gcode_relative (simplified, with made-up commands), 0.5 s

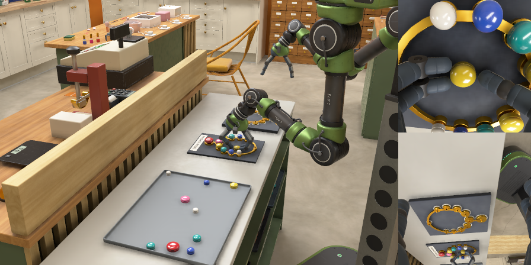R 700 -231 992, -14 22 -97, -84 -54 0, 126, tips 0 -75 146, 12 74 147, -12 74 147. L 435 284 830, -2 -1 -100, 80 60 -2, 27, tips 0 23 130, 12 -21 131, -12 -21 131. Base. Camera -712 1380 1608, 72 -57 -41, -62 -79 0

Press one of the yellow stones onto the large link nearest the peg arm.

T2 G91 G1 X-0.7 Y-0.3 Z-1.2 A0.0 B0.0 C0.0 S18.3
T2 M100 (thumb) 0.0 -2.4 -0.6
T2 M100 (index) 0.0 8.0 0.1
T2 M100 (middle) 0.0 2.6 -0.8
